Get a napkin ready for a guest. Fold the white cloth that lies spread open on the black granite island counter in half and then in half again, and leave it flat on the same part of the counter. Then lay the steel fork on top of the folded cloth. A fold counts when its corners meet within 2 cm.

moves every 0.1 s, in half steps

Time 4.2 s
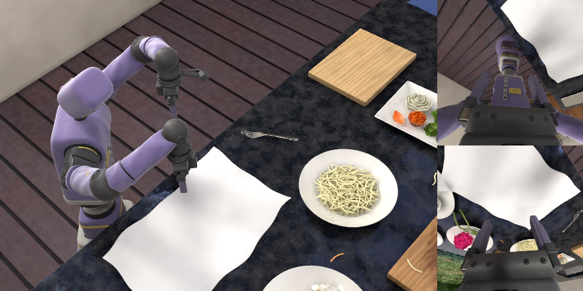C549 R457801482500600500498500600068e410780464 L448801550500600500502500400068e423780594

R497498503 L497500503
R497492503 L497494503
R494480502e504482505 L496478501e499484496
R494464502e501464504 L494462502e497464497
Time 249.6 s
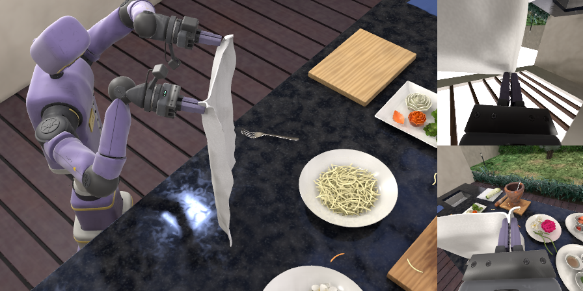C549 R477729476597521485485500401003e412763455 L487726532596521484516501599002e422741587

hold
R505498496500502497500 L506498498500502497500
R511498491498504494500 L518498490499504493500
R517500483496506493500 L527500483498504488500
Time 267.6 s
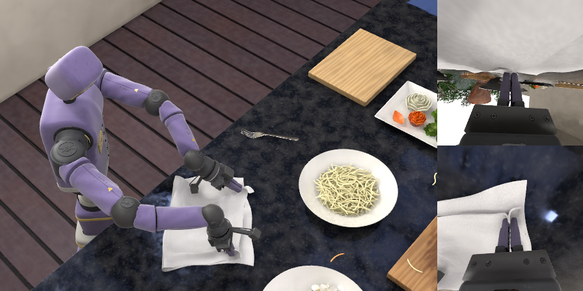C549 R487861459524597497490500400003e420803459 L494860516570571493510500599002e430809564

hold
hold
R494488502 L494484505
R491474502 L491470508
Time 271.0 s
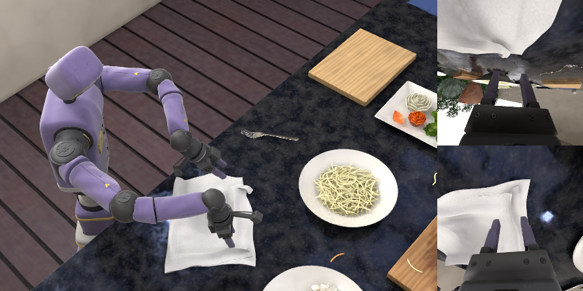C549 R487846462521598499498500400036e420797460 L482844521562579499501500600037e434796574

hold
hold
hold
R506496529500492497496 L487498506500500503496
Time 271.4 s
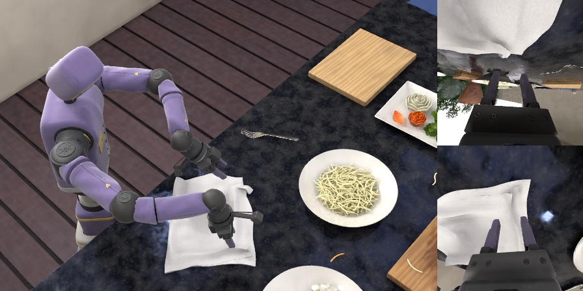C549 R487847462521598499499500400036e420797460 L483844521562579499501500600037e434796574

R519498557501484494490 L476498509499500506490
R522498577501478492500 L469500513499500508500
R523498587501474489491 L465502511499500508489
R520500593501472489500e528500537 L465500511501500507500
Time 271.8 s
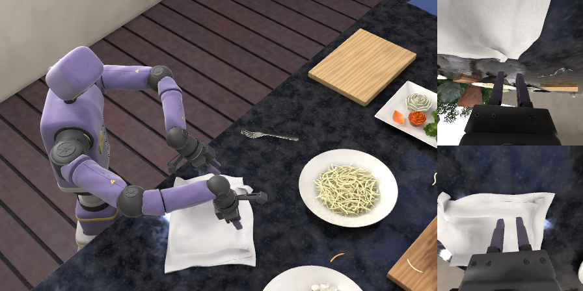C549 R493847477526596503514500401021e424798465 L477844523557582499501500600020e434795577

R514500595502472490494 L466500510501500507494
R508498595504470489500 L468500508501500507500
R502502594504468489496 L468502508499500506500
R494506590504468492500 L469504507499500506500
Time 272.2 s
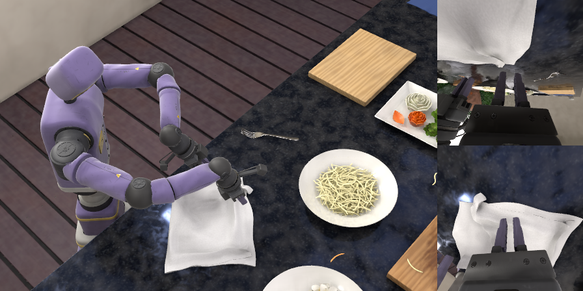C549 R496847498532594512537499407011e428798471 L470845524553585499501500600014e434794579

R487508588505468493500 L474506506501500504496
R485514585506468492500 L475508505501500504500
R483520579506468492497 L477512503
R482528572505474493500 L480514504500500503500
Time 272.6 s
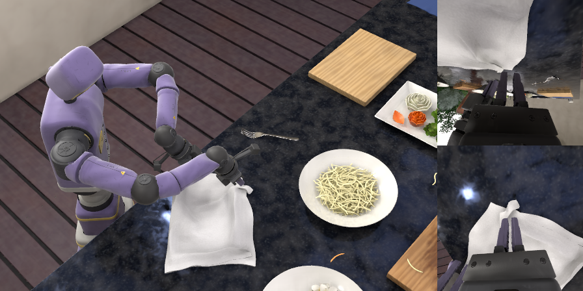C549 R494851517533592523558500419005e431801476 L465847525551586499502500600010e434795580

R483534564503480495500 L483516504500500503500
R486540546 L487514506
R490540526500496500500 L490512503500500500503
R494532515 L494510502
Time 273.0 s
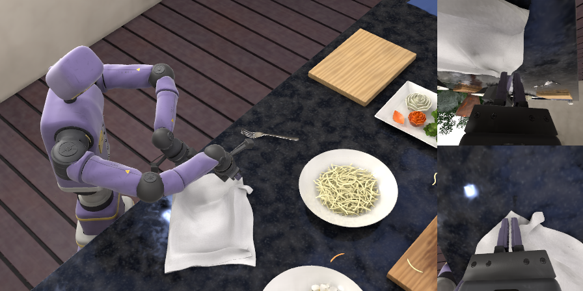C549 R492860527532591527566499425005e432806480 L463850526550587499501500600011e434797580

R494522508 L496506501
L497502503500500500496
R494504499500500500497
R496504501
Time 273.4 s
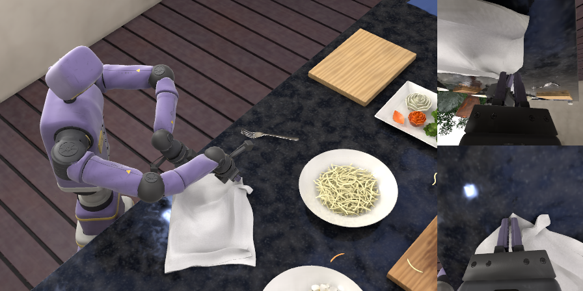C549 R492862528532590528566499425005e432807481 L462851526550587499501500600009e434798580

hold
R496504501500500500505
hold
hold
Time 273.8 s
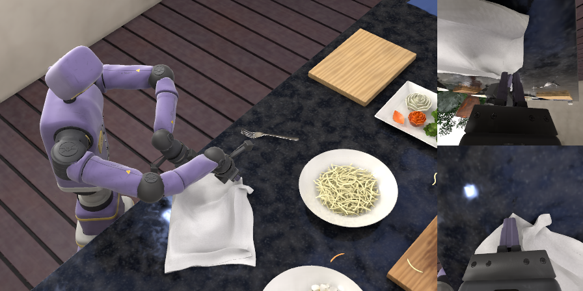C549 R492862528532590528566499425002e432807481 L462851526550587499501500600008e434798580

hold
L498498501
L500498500
hold
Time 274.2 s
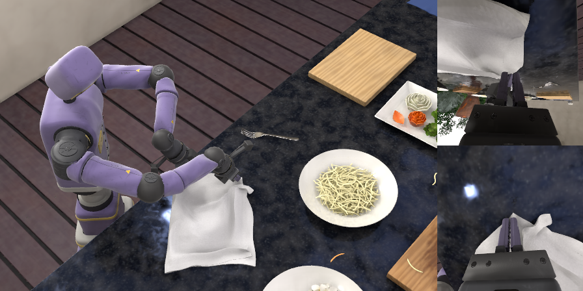C549 R492862528532590528566500425002e432807481 L463851526550587500501500600008e434798580

hold
hold
L492502496500500487500
L488506489500500474500
L488516479499500470500
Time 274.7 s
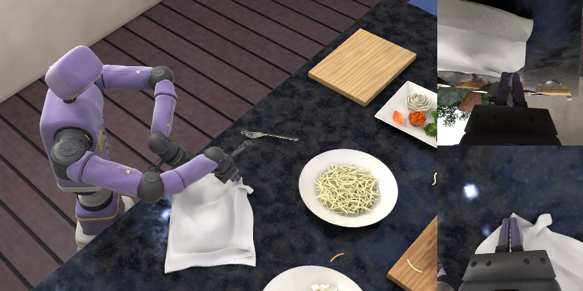C549 R492862528532590528566499425002e432807481 L462852524558581499501500600008e434798578

L493528472500500474500
L497536474499500483500
L499536480500500490500
L498526488
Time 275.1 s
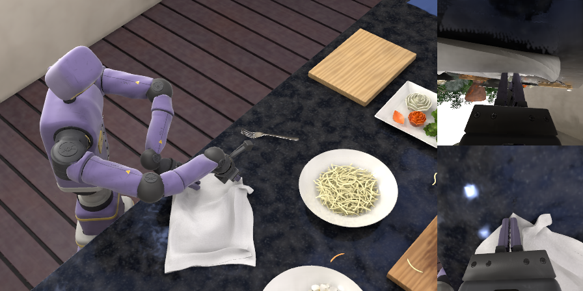C549 R492862528532590528566500425002e432807481 L461860518569572499501500600008e433805570

L496514495
L490506503
L482502510
L476502515
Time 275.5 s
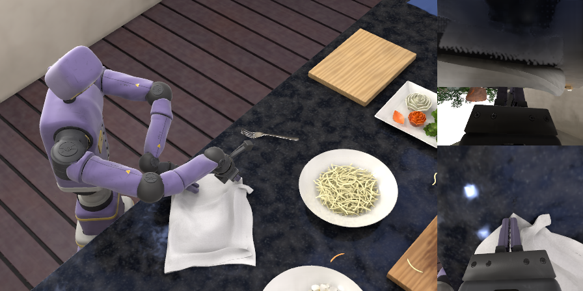C549 R492862528532590528566500425002e432807481 L459861518570572499501500600008e433806570

L470502517
L468502518
L470502517
L480502511
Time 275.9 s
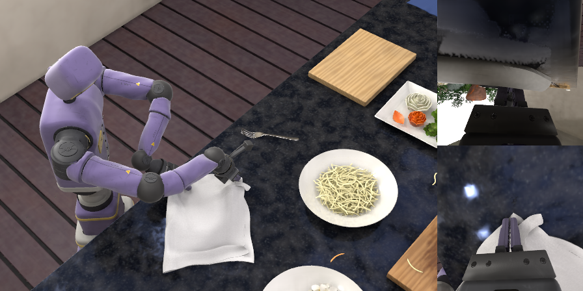C549 R492862528532590528566500425002e432807481 L453861521570572499502500600008e433806572

hold
hold
R497504500
hold
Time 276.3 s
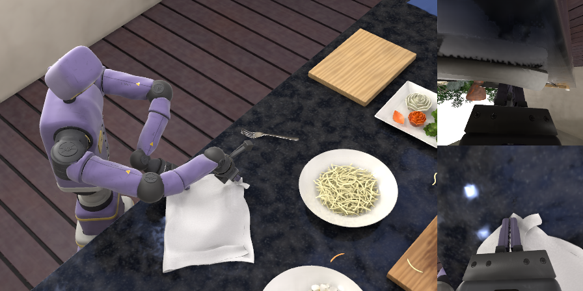C549 R492862528532590528566500425002e432807481 L453861522570572499501500600008e433806572

R497500500 L497496503501500502497
R497478497 L497476503
R498454491 L503452503e505464509
R499448470 L517442504499504498507
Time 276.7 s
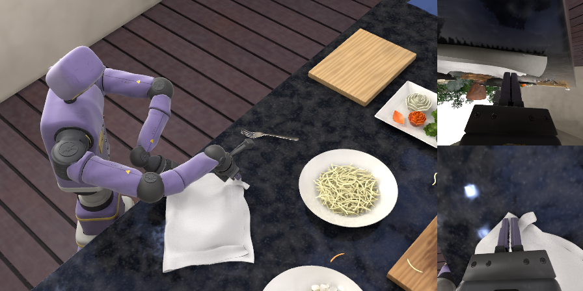C549 R492857527532590528566500425003e432805480 L453856522569572499502500600000e433802572

R501456445 L535444508499508498500
R505472428 L555460509499512498500
R509484417 L570476512499516498505
R508494416 L579486510500518497500
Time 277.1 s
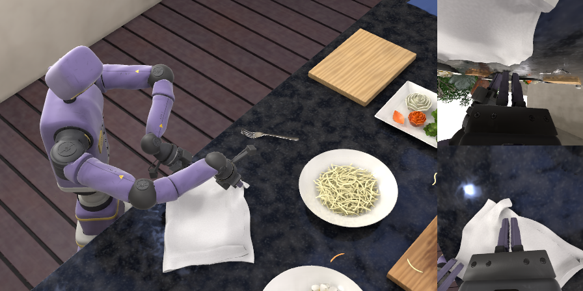C549 R494851511532590528566500425003e429802471 L465847523569572493511500599005e434796580

R505498421 L583492506500520497500
R500506430 L587502501499522496500
R497516440 L584508495497522497500
R497524453 L576514492497520497500
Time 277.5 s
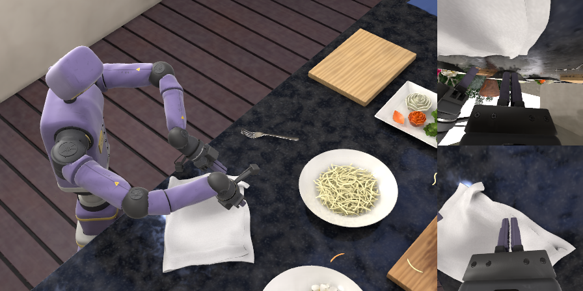C549 R495853495532590528566500425003e425804466 L485848522568571482526500597002e434797582

R498528466 L566518492499516496500
R498530478 L548524492
R498532491 L532526494499504498500
R496526501 L517524496
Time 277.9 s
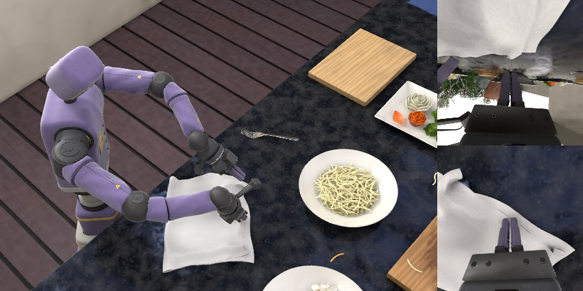C549 R496860489532590528566500425003e425807466 L497853520567570476533500594002e434802576

R495518504 L504520499
R494510502 L497512500
hold
hold
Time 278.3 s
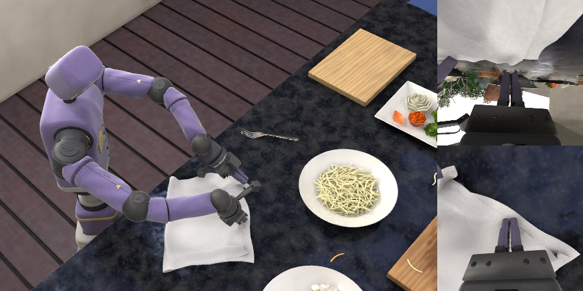C549 R496862489533590528566499425003e425808467 L499856520568570476534500594002e433805574

hold
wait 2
L494500502
hold
hold
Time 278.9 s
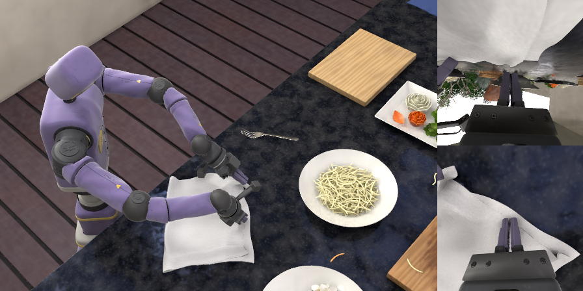C549 R496862489533590528566500425003e425808467 L498856519568570476534500594002e433805573

hold
L503512510
L508524516
L506524513
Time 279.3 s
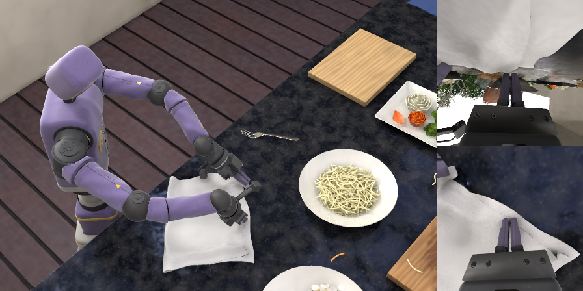C549 R496862489533590528566500425003e425808467 L500860521568570476534500594002e433807573

L499520508500498500500
L499510511500490500500
L497504518500482500500
L496504527500474500500
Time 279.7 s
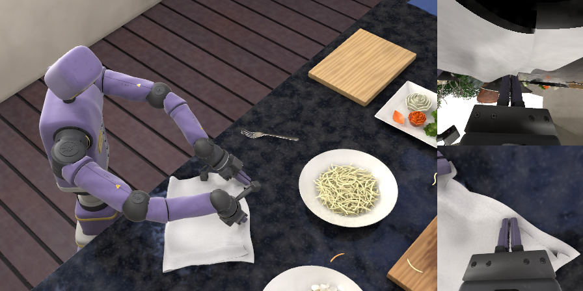C549 R495862489533590528566500425003e425808467 L501861523570569482525500597003e432809572

L496504532500468500500
L494504536501468502500
L491504536501468502500
L488502536501466502500
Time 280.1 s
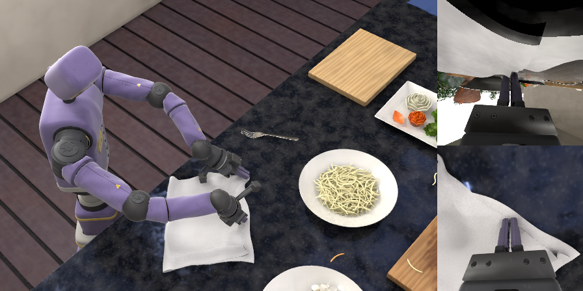C549 R495862489533590528566500425003e425808467 L500861530572569499501501600002e432809572

L487502531501468502500
L489502522501478502500
L493502516501486502500
L495502512
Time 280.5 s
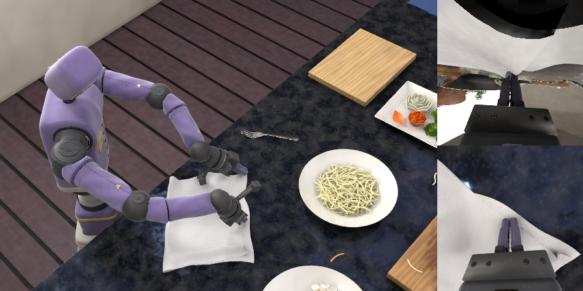C549 R496862489533590528566500425003e425808467 L499861534571570509486500599002e432809571

hold
hold
R494480499498502501500 L495480507
R495456497498506501500 L491460505e506470508
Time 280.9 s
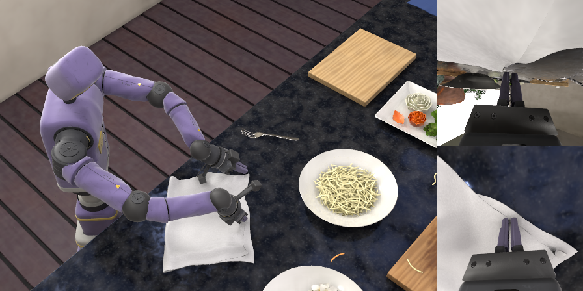C549 R496859489532591527565500424003e425808467 L499859534571570510486500599002e433808572

R494452484500516500500 L485460491500504500500
R492462468500524500500 L480472483500510500500
R492474460500530497500 L480484473500516500500
R494484455500532497500e495486488 L482492468500518500500
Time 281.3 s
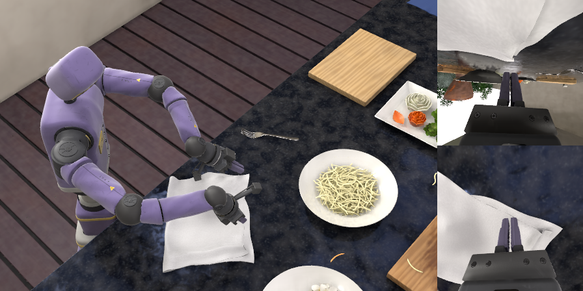C549 R495852481538590521549499413003e422803462 L495854529572570504495500600002e434803573

R496492454500532500500 L486496467500520500500
R495494453502532499500 L488498466500520500500
R492496450500532497500 L489502462499520498500
R491498448499532498500 L491506458499520498500
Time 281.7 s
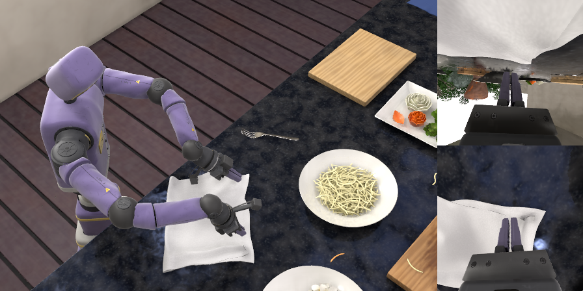C549 R495851469543590512526500404003e418801458 L494854520572569493510500599002e433803571

R489498452499530498500 L491512461500518500500
R490498459500526497500 L492516465500516500500
R490498469499520498500 L495520478500510500500
R491498479499516498500 L495524491
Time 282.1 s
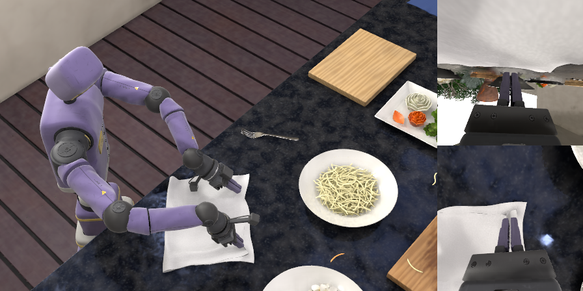C549 R493852460545589503508500400003e415801455 L493859513570570486520499598002e431807566

R492500491500510500500 L494522499499502498500
R493500498500506500500 L495518504
R496500501 L495510504
hold
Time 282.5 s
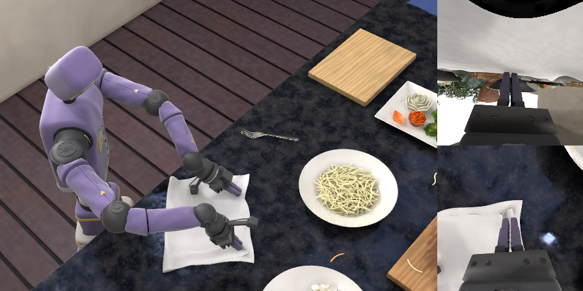C549 R492852459546589502504500400003e415801455 L493861512571569485520500598002e431809564

L495506504500500503500
hold
hold
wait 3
R498498501
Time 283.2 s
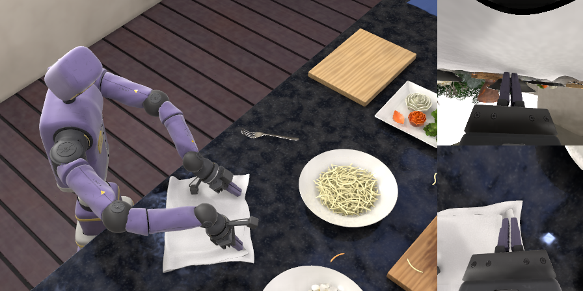C549 R493852459546589502504500400003e415801455 L493861512571569485521500598002e431809564

hold
hold
hold
R507520499496500501500
R519542498492500499500
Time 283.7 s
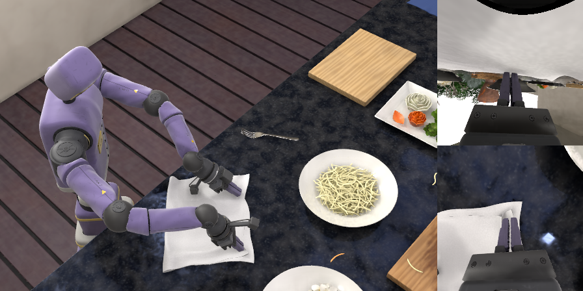C549 R494854458545589501504499400003e417802456 L493861512571569485521500598002e430809564

R514542499
R504530499
R500518500
R498508501
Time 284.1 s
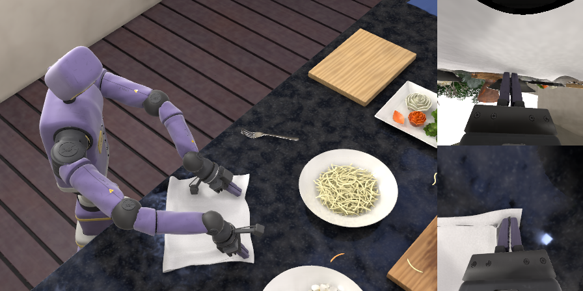C549 R497862457546589499504496400003e420806460 L493861512571569485521500598002e431809564

R497502497
R497500487
R498500481
R498502481
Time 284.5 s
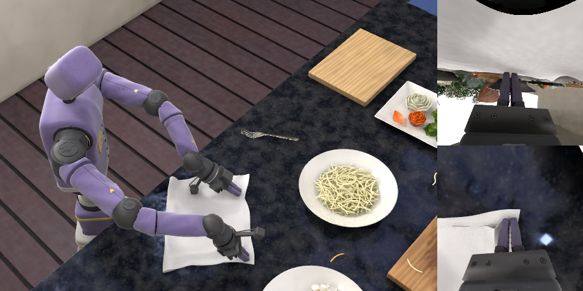C549 R497862455546589499504497400004e420807461 L493861512571569485521500598002e430809564

R497502484
R497500487
R495494491
R493482498
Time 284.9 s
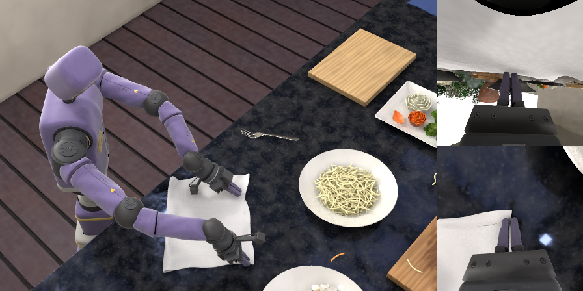C549 R497862451546589499504496400003e421807461 L493861512571569485521500598002e430809564

R477456506501500502500
R461438512503500500500
R468456511
hold
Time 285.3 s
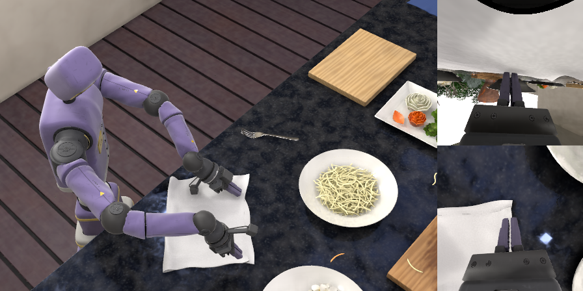C549 R492852453546589500504497400003e414802454 L493861512571569485521500598002e430809564

hold
hold
R489486522502504506514 L494490505
R480476542503506513532 L491476508501498504500
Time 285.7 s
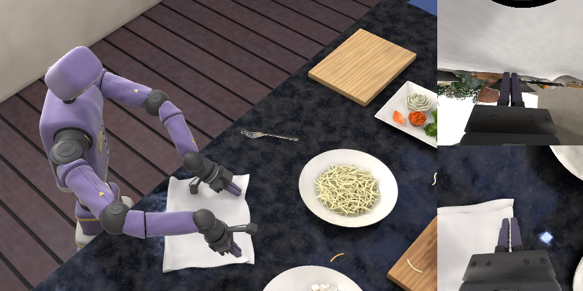C549 R491851454544590500503499400004e414801454 L493861512570570485521500598002e431809565

R480472558501506514500 L480470514502494512500
R484472562500506513522 L464472522502490519500
R492478553499506508500 L446484532503488523500
R499486540501504504504 L438496538504486527500
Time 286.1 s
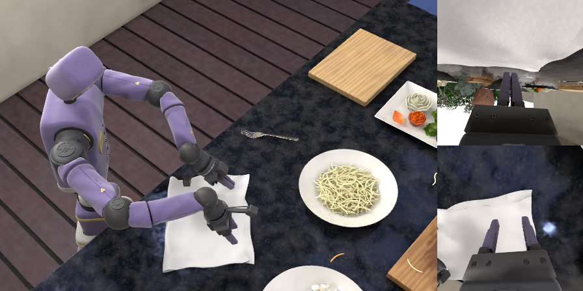C549 R489846466536593498498499400041e416798456 L486856517562578491514500599002e433803570

R503494532503502503500 L442500537503486529500
R503496526 L451506532503488526500e503488516
R502496522 L463518528502490522500e502500506
R500498516 L474530522501494517500
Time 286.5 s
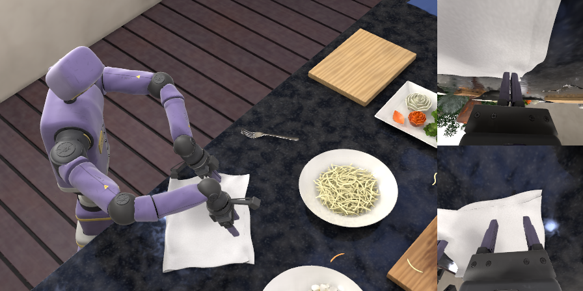C549 R491845472534594499497500400045e419798458 L477858523547588498505500600002e434801575

R499498514 L480528514500496513500
R499498511 L486520511500498510500
R500498516498502501500 L494510515
R499500524 L502504519501502502500
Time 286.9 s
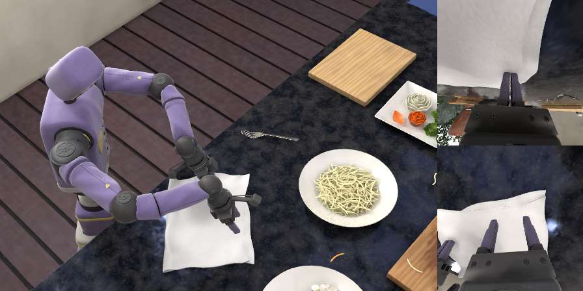C549 R491845474534594499497500400045e421798460 L474862526540591498504500600002e434803577

R502502534500502500500 L510504525500506500500
R506502542500502500500e522494526 L514504533500506500500
R507502546498502501500 L517504536500508500500
R505500547500504503500 L517504536500508500500
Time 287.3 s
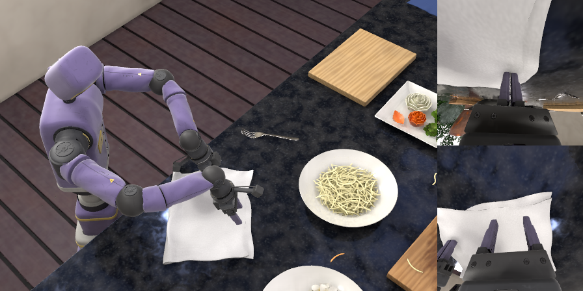C549 R493846483533594498495499400045e424796465 L478862531540591496509500600002e434803582

R504502549501504502500 L514504535502508499500
R505502550500502500500 L515504534502508499500
R505502547500502500500 L517504536500508500500
R504500546501504502500 L517504536500508500500
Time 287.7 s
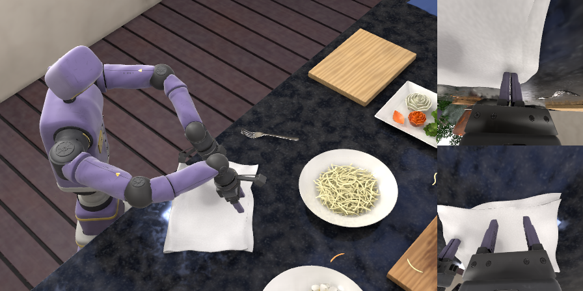C549 R495847493532595497492499400045e429797471 L482862538540591494515500599002e434803587

R504500543 L513504531500506500500
R504500536500502500500 L510504528500506500500
R501500530500502500500 L509504524
R499500524 L506504516502504499500
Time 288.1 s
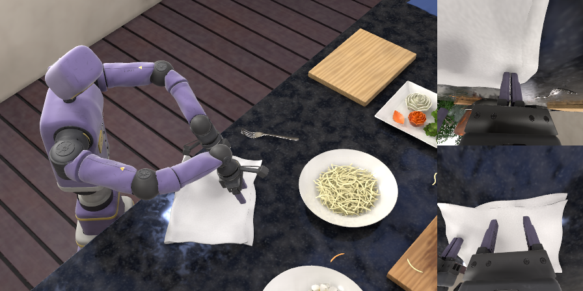C549 R497847501531595497490500400045e432797477 L485862543540591492519501598002e433803591

L502504512
R498498504
R497498503
hold
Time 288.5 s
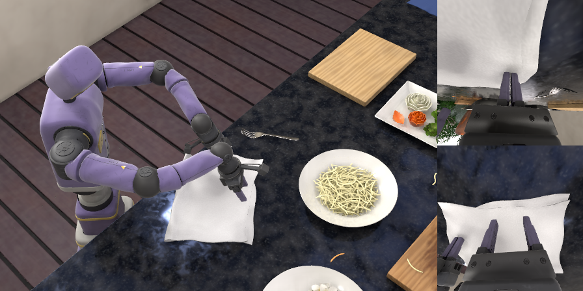C549 R497847502531595497490500400045e432797478 L485862544540591492521500598002e433803592

L497502503500498503507
L493482504498490507500
L488458502493478511510
L482448500487458516500
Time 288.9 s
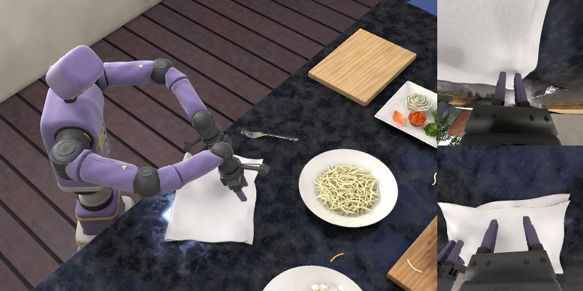C549 R497847503531595497490500400045e432797478 L485858545536593492512503599015e433801592

L473452496483440520504
R493498504 L468464493480430517500
R494498508 L467474488480424514504e501486492
R494500508 L467480488480422514500
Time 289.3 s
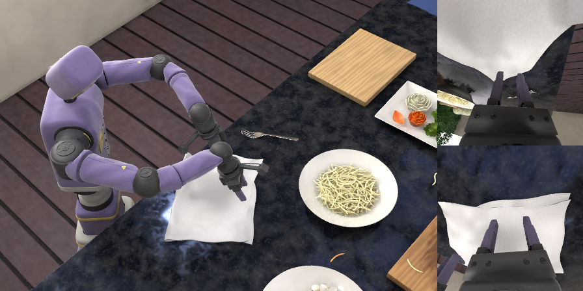C549 R497847503531595497490500400045e432797478 L479850543527596494460516590023e434797592

R494500508 L466484487482422512503
R492498509 L466488484483422511500
R492498509 L466492484484420508504
R492500509 L466494484484420508500
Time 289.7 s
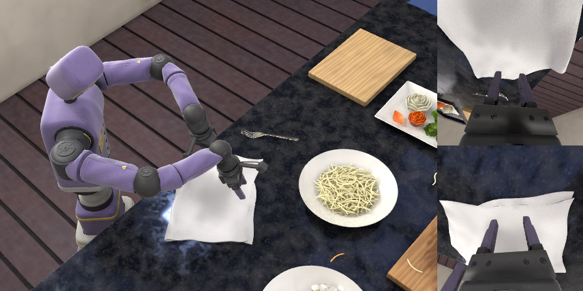C549 R496847505531595497490500400045e432797478 L472847539522597496415521548030e434796590

R492500509 L466496481484422508503e501496486
R494500508 L465498477484422506500e502498483
R494500508 L465498477484420506500e503508482
R494502508 L464500472485420507500e502506477
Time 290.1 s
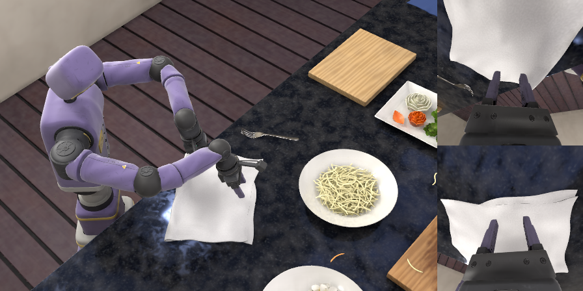C549 R496848506531595497490500400045e432797479 L465847534520598496403519488033e434796588

R494500508 L465500470485420507505
R494500508 L464500465487420506500
R492502509 L464502462487420506503
R494502508 L465502461487422506500
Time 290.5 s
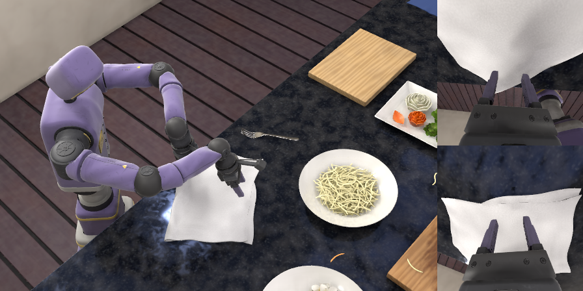C549 R495849508531595497490500400045e432798479 L457847526517599497428511432041e434797581

R494502508 L465502461488424505500
R494502508 L467504463490430503500
R492502506 L470504467490440503503
R494502505 L476504474493452504500e496502470
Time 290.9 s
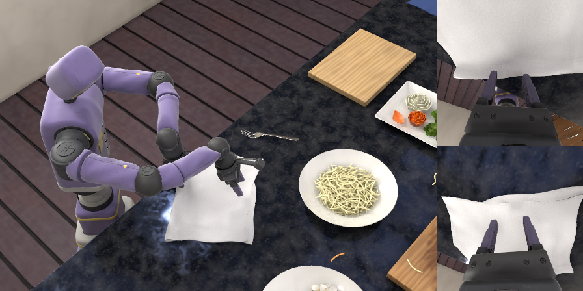C549 R495849509531595497490500400045e433798480 L451848517515599498472502404044e434799573

L481502480495462504500
L488500489497480500500
L494500499
R495498504 L498500504500500500500
